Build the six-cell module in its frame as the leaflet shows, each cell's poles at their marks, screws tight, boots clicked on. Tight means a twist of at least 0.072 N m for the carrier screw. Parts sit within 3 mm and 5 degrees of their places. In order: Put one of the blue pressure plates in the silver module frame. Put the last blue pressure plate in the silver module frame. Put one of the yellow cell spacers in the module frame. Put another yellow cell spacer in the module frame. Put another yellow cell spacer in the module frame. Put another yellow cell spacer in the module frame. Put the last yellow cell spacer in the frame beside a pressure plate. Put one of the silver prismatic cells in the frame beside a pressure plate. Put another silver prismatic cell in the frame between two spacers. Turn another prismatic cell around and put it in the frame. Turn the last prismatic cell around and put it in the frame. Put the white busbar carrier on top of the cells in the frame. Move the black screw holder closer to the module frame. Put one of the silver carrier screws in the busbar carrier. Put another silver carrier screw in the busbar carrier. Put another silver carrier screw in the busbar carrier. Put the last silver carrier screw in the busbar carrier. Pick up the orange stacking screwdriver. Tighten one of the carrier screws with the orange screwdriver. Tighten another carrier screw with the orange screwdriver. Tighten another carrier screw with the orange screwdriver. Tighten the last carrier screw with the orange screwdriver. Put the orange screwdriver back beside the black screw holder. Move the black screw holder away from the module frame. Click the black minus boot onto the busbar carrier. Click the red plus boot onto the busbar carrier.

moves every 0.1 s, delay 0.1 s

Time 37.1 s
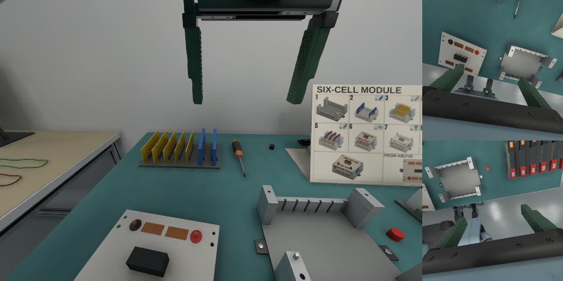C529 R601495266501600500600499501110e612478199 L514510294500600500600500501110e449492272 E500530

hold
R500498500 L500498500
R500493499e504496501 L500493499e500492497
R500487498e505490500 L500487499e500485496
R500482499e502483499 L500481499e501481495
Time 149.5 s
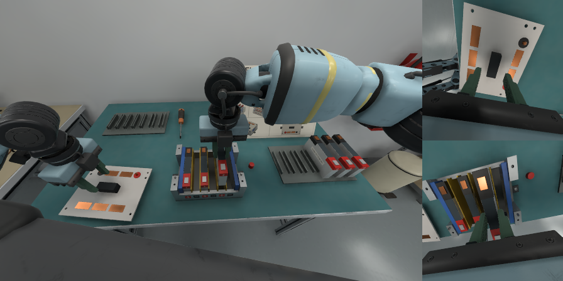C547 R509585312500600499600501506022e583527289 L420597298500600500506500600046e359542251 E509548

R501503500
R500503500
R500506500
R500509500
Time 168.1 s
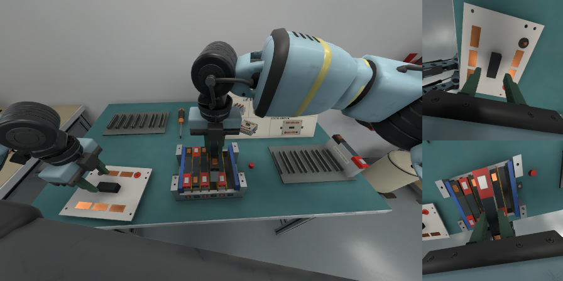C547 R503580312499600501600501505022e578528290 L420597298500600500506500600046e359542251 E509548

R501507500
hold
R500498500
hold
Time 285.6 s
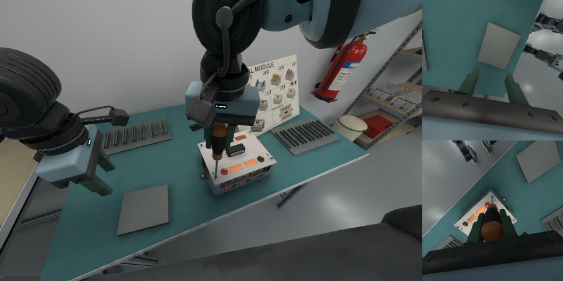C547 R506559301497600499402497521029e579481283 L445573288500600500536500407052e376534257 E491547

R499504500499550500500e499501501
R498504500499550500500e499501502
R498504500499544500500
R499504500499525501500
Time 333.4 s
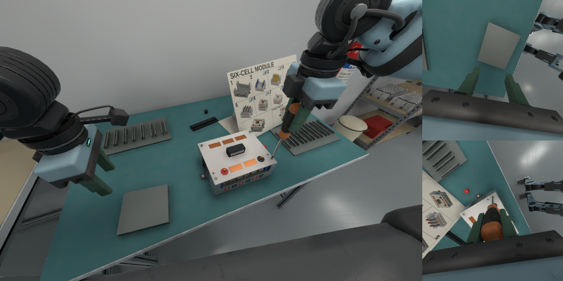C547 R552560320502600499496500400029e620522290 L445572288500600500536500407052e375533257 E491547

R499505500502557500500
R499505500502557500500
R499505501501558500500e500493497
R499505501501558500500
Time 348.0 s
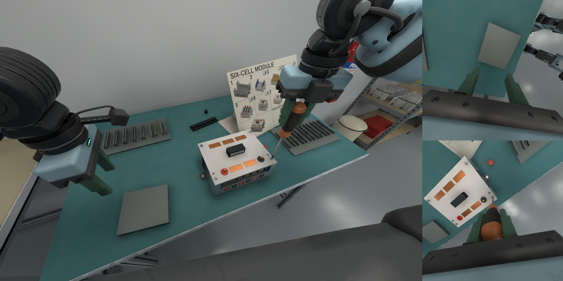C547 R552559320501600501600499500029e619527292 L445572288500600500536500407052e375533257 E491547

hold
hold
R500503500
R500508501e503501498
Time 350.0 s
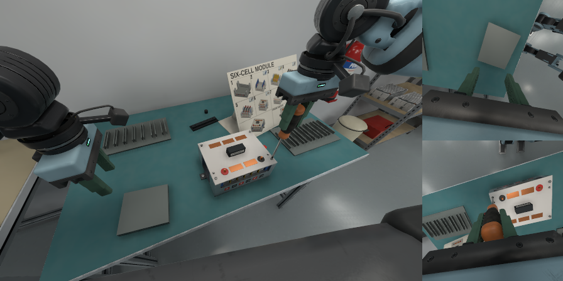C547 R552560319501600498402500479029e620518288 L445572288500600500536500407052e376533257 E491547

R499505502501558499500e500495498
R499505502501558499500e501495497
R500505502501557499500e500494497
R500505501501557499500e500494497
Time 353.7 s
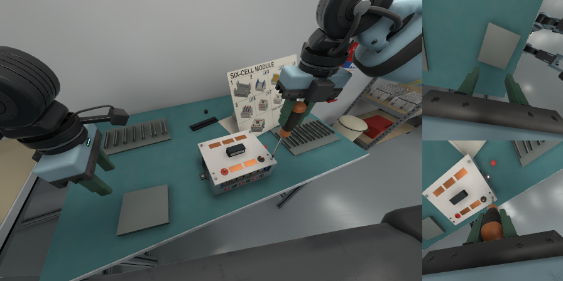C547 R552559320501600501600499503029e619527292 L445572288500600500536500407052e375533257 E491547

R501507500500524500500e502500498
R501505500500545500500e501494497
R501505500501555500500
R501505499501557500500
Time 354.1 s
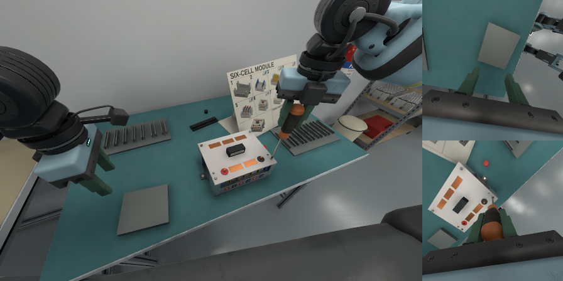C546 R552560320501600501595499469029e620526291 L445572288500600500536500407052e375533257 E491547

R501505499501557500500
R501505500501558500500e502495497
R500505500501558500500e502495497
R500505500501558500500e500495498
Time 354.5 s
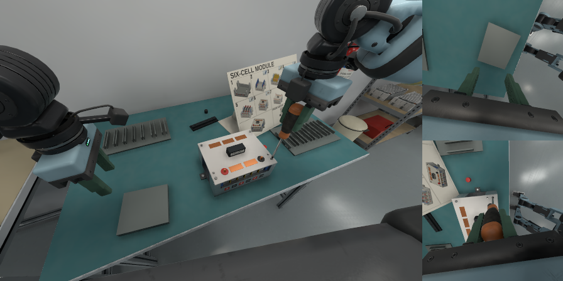C547 R552560320502600500539499408029e620524291 L445572288500600500536500407052e376533257 E491547

R500505499501557500500e500496498
R500505499501557500500e501495497
R499505500501558500500e502496497
R499505500501557500500e500496498
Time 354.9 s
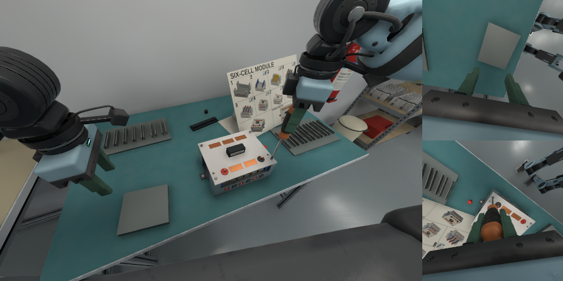C547 R552560319502600499445500417029e620521289 L445572288500600500536500407052e375533257 E491547

R499505500501557499500e502496497
R499505500501557499500e502496497
R499505501501558499500e501494497
R499505501501558499500
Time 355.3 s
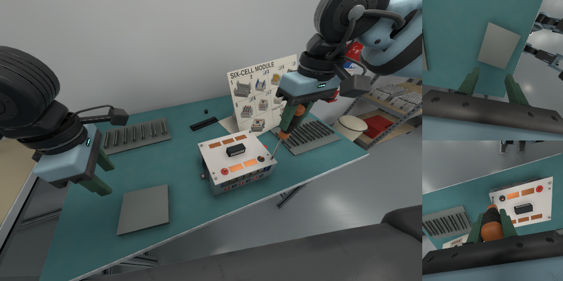C547 R552560319501600498403501477029e620519289 L445572288500600500536500407052e376533257 E491547

R499505501501557499500
R500505501501558499500
R500505501501557499500e501493496
R500505502501558499500
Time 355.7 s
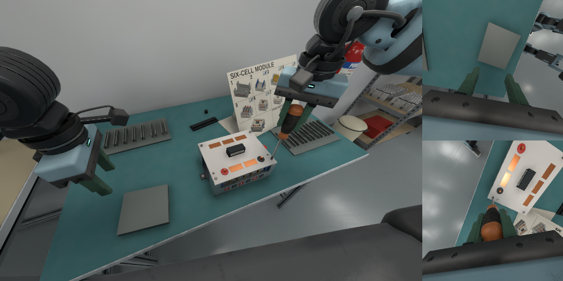C547 R551560319500600498419501559029e620517288 L445572288500600500536500407052e376533257 E491547

R500505502501557499500
R500504502501553499500
R500499501500534500500
R501495500500509500500
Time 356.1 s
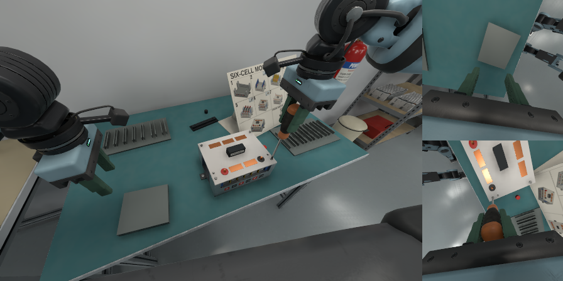C547 R551560320499600500496500600029e620514286 L445572288500600500536500407052e376533257 E491547

R500494499500480500500e498497500
R500495499500458500500e499500501
R500499499499448500500e500505503
R501500499499447500500
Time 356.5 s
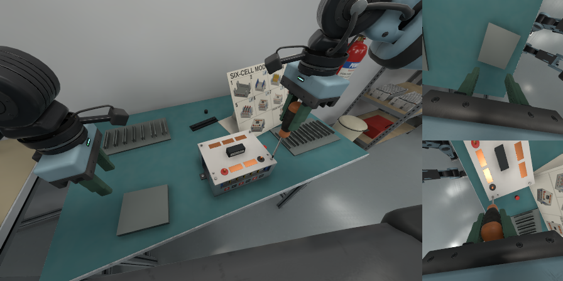C547 R551559319500600499468501595029e620513286 L445572288500600500536500407052e375533257 E491547

R501500500499447500500
R501500499499447501500
R501500499499447501500e500505502
R501500500500451501500
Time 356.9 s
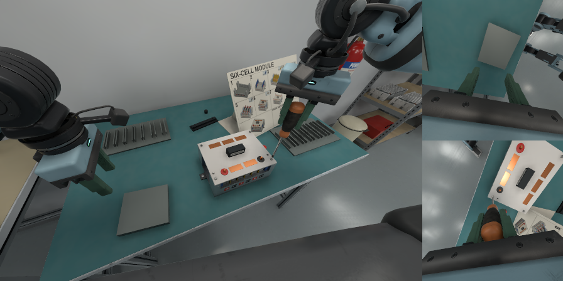C547 R551559319500600498409501542029e620517288 L445573288500600500536500407052e375533257 E491547

R501500500500469500500
hold
R500500500500499500500
hold
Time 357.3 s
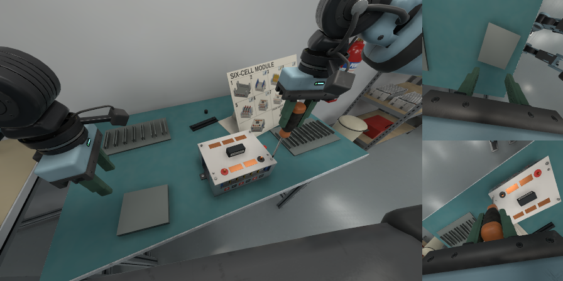C547 R552559319501600498400501496029e620519288 L445572288500600500536500407052e375533257 E491547

R500501500
R500506500500500500500
R500511500500502500500
R500509500500514500500
R499507500500525500500
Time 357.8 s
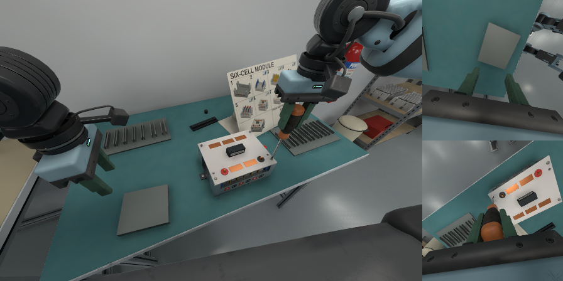C547 R552561319501600499400501497029e620519289 L445572288500600500536500407052e375533257 E491547

R499507500500526500500e500496498
R499507501500522500500
R500507501500519500500
R500507501500515500500
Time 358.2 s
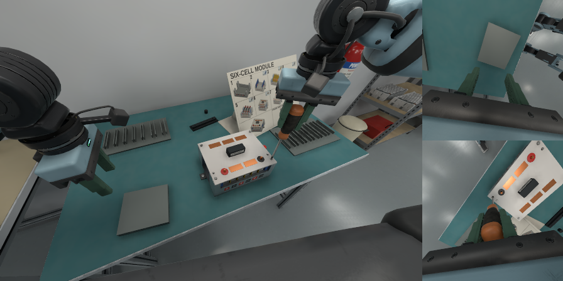C546 R551560319501600499405501531029e620517288 L445572288500600500536500407052e376533257 E491547

R500507501500509501500
hold
hold
R500496500499500500500
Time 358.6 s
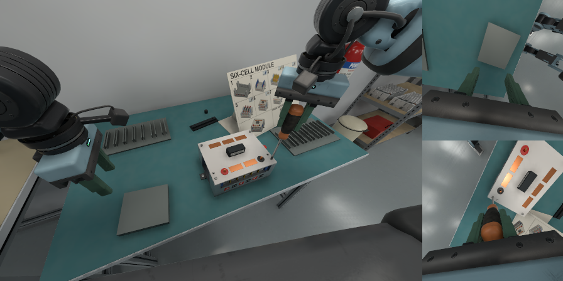C546 R551560319501600499410501544029e620517288 L445572288500600500536500407052e375533257 E491547

R500487500499499500500
R499485501500494501500
R498493503500487501500
R497499507500477500500
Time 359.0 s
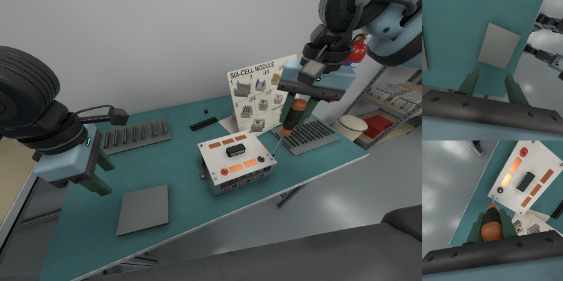C547 R551557319500600498408501540029e620516287 L445572288500600500536500407052e375533257 E491547

R496500511500466500500
R495499514500456501500e492503508
R495499516500448501500e491502508
R494498516501446501500e490503509
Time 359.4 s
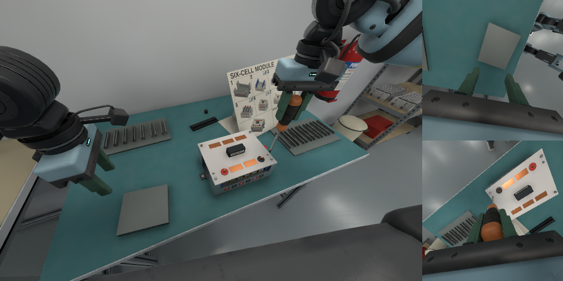C547 R549556324500600498400500492029e617517291 L445572288500600500536500407052e375533257 E491547

R494499516501447501500e490504509
R495498516500447501500
R495499516500447501500
R494499516501447501500
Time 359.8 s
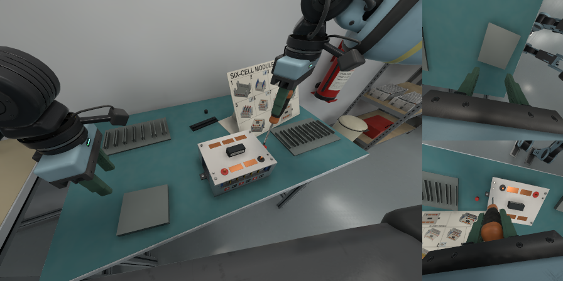C547 R547555331500600499438499422029e612519295 L445572288500600500536500407052e375533257 E491547

R495499516500447500500e489503508
R494498516500447500500e487500508
R494499516501447500500
R494499516501447500500
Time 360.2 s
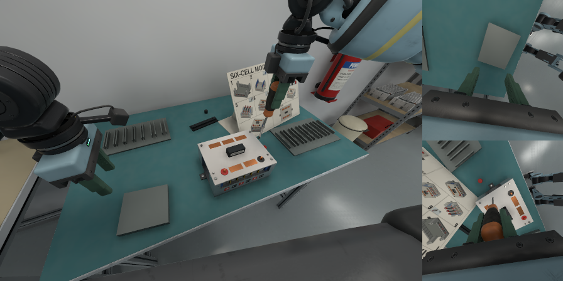C547 R544555339500600500524500403029e606522299 L445572288500600500536500407052e375533257 E491547

R495498516500447500500
R495499516500447500500
R494499516500447500500e488502506
R494499515501449500500e489493503
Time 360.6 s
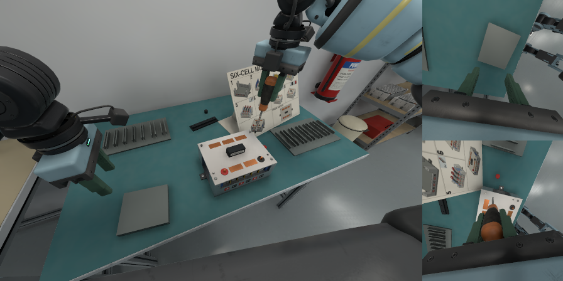C547 R542554345500600501581501441029e602523302 L445572288500600500536500407052e375533257 E491547

R495498512501455500500e492485499
R497499510500465500500e492485499
R498499507500477500500
R499499504501487500500
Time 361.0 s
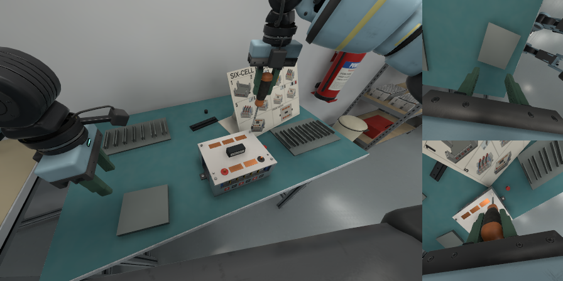C547 R540554351500600501600500505029e597519303 L445572288500600500536500407052e375533257 E491547

hold
R500500500500499500500
hold
hold
R500504500500501500500
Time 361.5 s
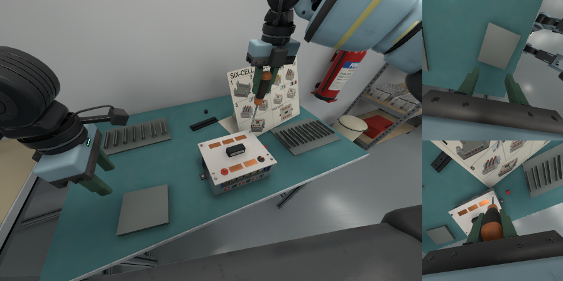C547 R540554352500600502599500516029e597518303 L445572288500600500536500407052e375533257 E491547

R500508500500503500500
R500510500500504500500
R500509500500503500500
R500510500
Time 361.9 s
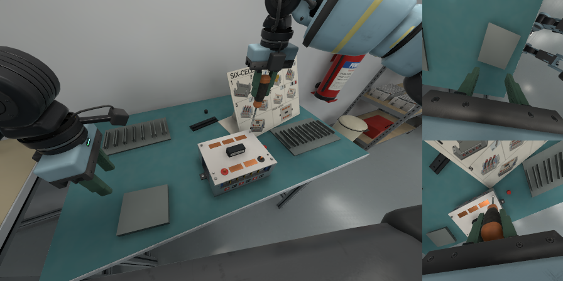C547 R539557352500600502599500512029e597520303 L445572288500600500536500407052e375533257 E491547

R500511500500503500500
R501508500500514500500
R501506500500527500500
R501506500499541500500
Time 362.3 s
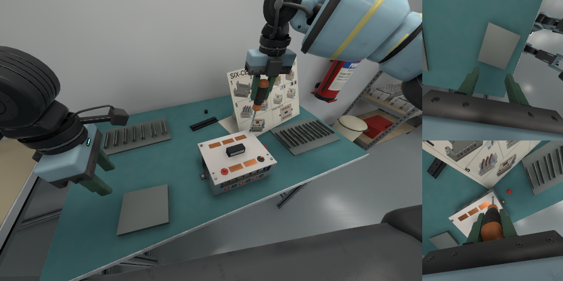C546 R540560352500600502600500502029e598521303 L445572288500600500536500407052e375533257 E491547

R501506500499551500500
R501506500500555500500e502497498
R500506499500555501500e503495497
R500506499500556501500e502496498
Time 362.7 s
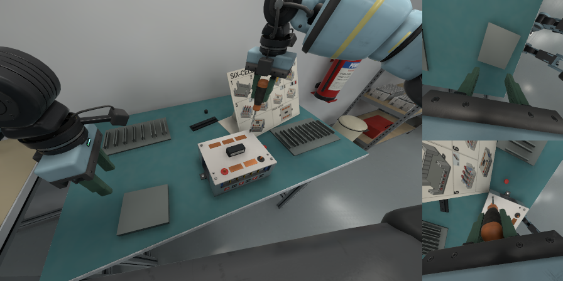C546 R540560352501600502570501429029e598519303 L445573288500600500536500407052e375534257 E491547

R500506499500556501500e501497499
R499506500500556501500e500496499
R499506500500556501500
R499506500500556501500
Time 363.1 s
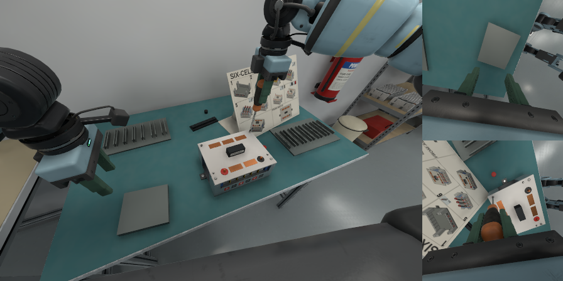C546 R540560351501600501504501400029e598517302 L445573288500600500536500407052e375534257 E491547

R499506500500556501500
R499506500500557501500
R498506500500556500500e499494498
R498506500500556500500
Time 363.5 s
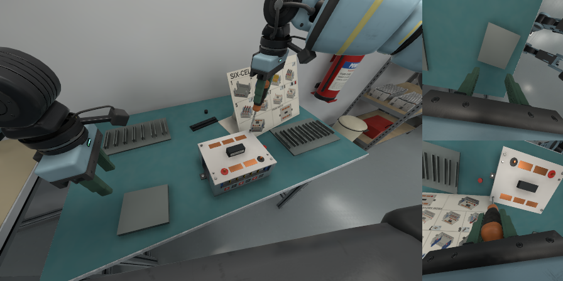C546 R540560351501600500421501439029e598514301 L445573288500600500536500407052e375533257 E491547

R498506501501556500500
R499506501501556501500
R499506501500556501500
R499506502500556500500e499495498
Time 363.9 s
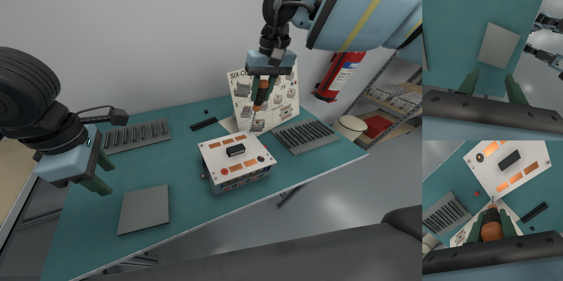C546 R540560350500600500400500508029e598513300 L445572288500600500536500407052e376533257 E491547

R498506502500556500500e498492497
R499506502500556500500e499493497
R499506502500556500500e498494498
R500506502500556500500e498494498
